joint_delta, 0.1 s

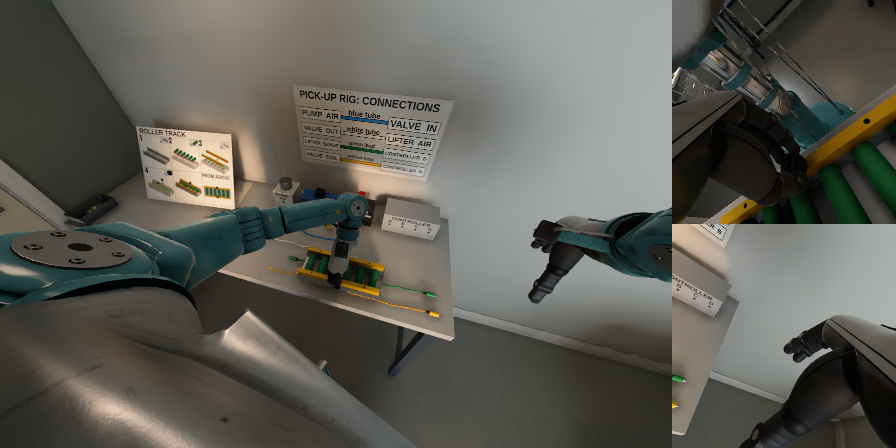R joints 70 31 -57 122 44 -108 68, 459 -114 347, 0 0 -100, 100 0 0, 96, tips 15 -12 123, 21 106 124, 4 106 125. L joints 46 32 -56 71 -99 104 54, 383 239 71, 0 0 -100, 92 39 0, 19, tips 17 -29 124, 24 -62 125, 6 -63 125. Torso joints 410. Base. Head 35 47. Camera 103 47 667, 56 39 -73, 57 -82 0

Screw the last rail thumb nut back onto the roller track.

R499501500500500501500500 L589486332491524503359485t499482494i498509497m500504498 B500500500
